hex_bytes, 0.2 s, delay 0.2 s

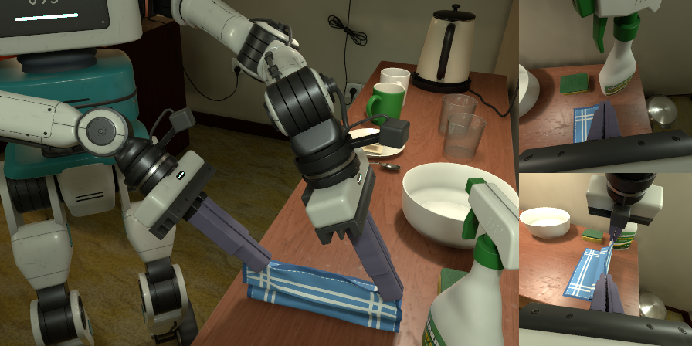R -1 418 476, 75 62 -22, -26 -4 -97, 2. L 162 414 419, 46 87 -19, -32 -3 -95, 2. Camera 1315, 0 51 86, 100 0 0

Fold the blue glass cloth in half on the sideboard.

7DC82881E7F1805815FA07F082981D800800800FA2
